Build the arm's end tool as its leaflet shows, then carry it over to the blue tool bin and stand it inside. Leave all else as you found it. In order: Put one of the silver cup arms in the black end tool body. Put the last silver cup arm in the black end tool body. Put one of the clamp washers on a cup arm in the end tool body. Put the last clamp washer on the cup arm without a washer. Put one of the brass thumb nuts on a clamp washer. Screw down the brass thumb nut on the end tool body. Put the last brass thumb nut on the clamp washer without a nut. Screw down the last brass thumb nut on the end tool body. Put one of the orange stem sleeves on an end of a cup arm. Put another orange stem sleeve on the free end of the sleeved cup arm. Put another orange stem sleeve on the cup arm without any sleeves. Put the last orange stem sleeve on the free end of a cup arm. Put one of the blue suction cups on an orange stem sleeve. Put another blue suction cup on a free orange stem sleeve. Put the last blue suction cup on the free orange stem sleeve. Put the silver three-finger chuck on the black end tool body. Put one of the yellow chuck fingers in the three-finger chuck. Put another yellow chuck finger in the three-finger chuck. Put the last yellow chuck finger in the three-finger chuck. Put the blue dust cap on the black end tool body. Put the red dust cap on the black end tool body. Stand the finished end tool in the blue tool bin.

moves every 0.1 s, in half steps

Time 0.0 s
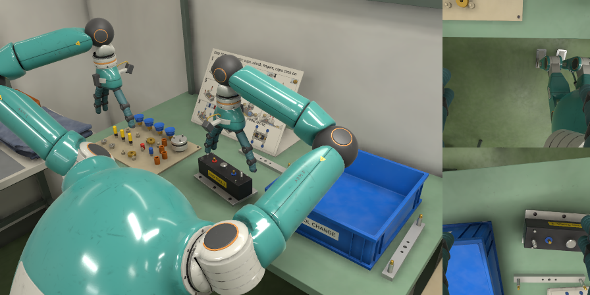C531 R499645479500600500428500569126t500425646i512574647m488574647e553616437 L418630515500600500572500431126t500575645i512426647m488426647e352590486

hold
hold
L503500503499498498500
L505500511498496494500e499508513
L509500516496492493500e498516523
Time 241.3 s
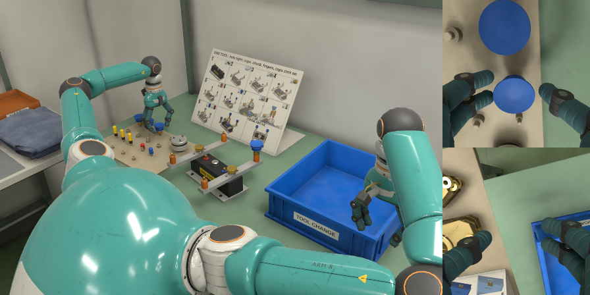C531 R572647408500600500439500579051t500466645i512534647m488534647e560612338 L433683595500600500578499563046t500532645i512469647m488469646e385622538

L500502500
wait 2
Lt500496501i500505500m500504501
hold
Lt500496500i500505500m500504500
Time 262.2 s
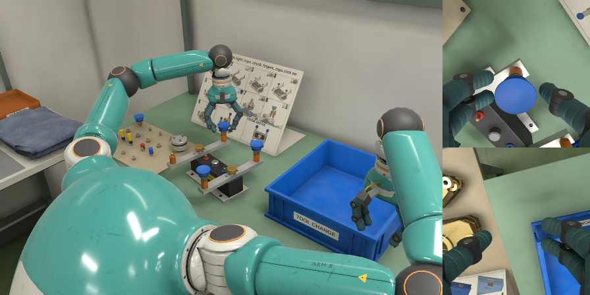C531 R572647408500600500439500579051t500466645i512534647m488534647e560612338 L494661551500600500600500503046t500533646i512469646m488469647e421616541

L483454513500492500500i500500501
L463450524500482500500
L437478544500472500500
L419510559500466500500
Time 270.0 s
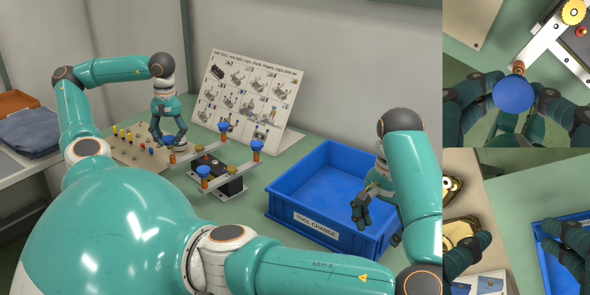C531 R572647408500600500439500579051t500466645i512534647m488534647e560612338 L453655520498600500597502476022t500520645i512481647m488480646e383612535

L502502501
L506508500501500504500
L508516498502500506500
L506518498
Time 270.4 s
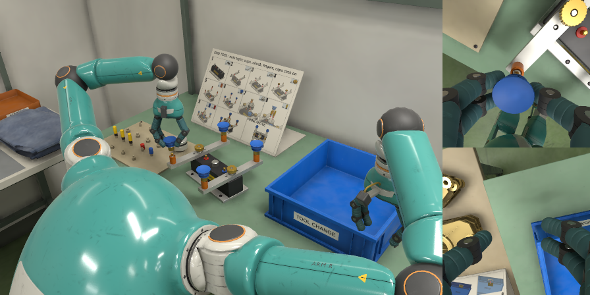C531 R572647408500600500439500579051t500466645i512534647m488534647e560612338 L454657520495600501597505476022t500520645i512481647m488480646e386612536

L502518499501500502500
L498518501
L500518500
L500514500
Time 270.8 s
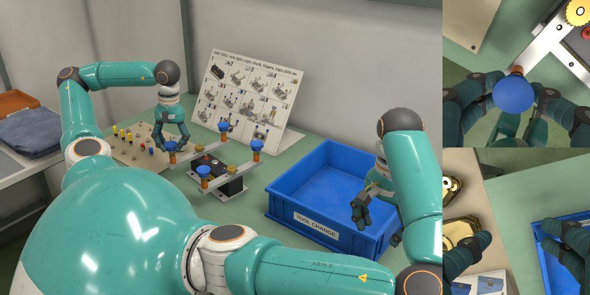C531 R572647408501600500439500579051t500466645i512534647m488534647e560612338 L455661520494600501597506476022t500519645i512480647m488480646e386613536

L500510500
L500510500
L500510500
hold
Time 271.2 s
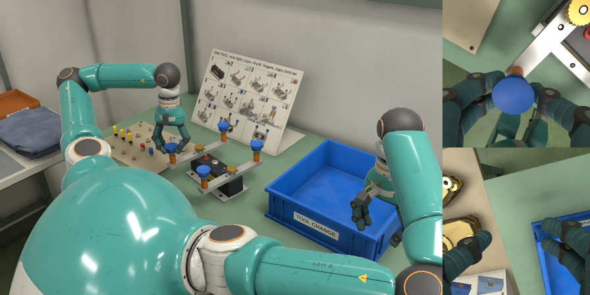C531 R572647408500600500439500579051t500466645i512534647m488534647e560611338 L455662520494600501597506476021t500519645i512481647m488480646e386613536

L500508500
hold
hold
L500500500
hold
hold
hold
L500500500
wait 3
Lt500485495i500513496m500511497
Lt500493498i500506499m500505499
Lt500501500i500499500m500499500
Lt500502500i500498500m500498500
Lt500503500i500497500m500497500
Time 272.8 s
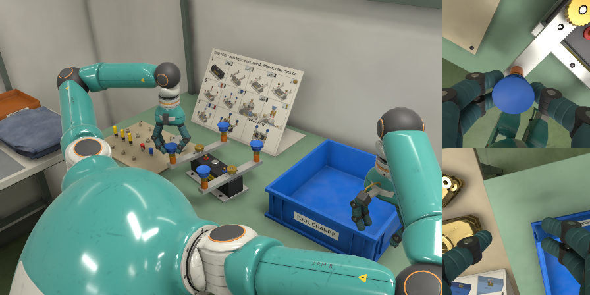C531 R572647408500600500439500579051t500466645i512534647m488534647e560612338 L455662520494600501597506476025t500521646i512479647m488479647e386613536

Lt500503500i500497500m500497500
Lt500509500i500491500m500491500
Lt500517500i500484499m500484500
Lt500516500i500485499m500485500
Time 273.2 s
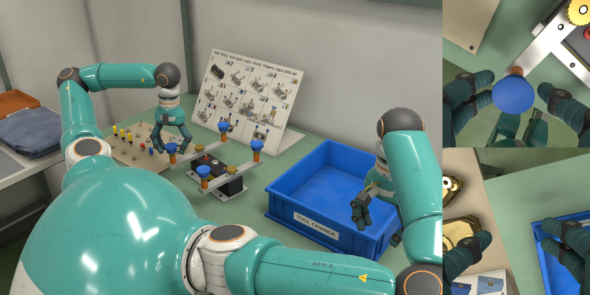C531 R572647408500600500439500579051t500466645i512534647m488534647e560612338 L455662520494600501597506476050t500534646i512467647m488467647e386613536

hold
hold
hold
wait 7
L500498506500498500500
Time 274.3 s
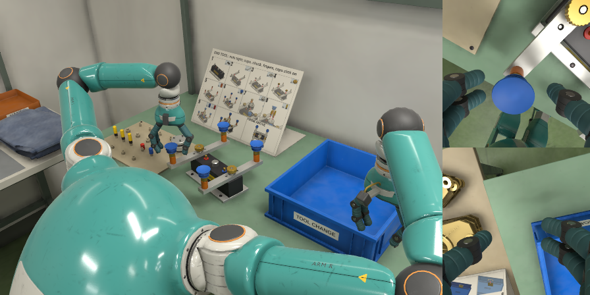C531 R572647408500600500439500579051t500466645i512534647m488534647e560612338 L455662520494600501597506476064t500541646i512460647m488460647e386613536

L500494515500496500500
L500504537500490500500
L500520562499480498500
L501532581499474496500
